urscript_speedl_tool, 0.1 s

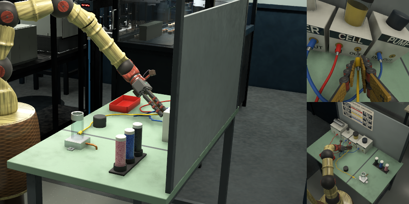R 71 654 1950, 65 58 -49, -35 -35 -87, 13. Camera 720, 1 30 95, 100 -4 0

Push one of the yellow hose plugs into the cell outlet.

speedl(in_tool([0.017, 0.008, 0.022, 0.00, 0.00, 0.00]), a=5)
rq_move(255)
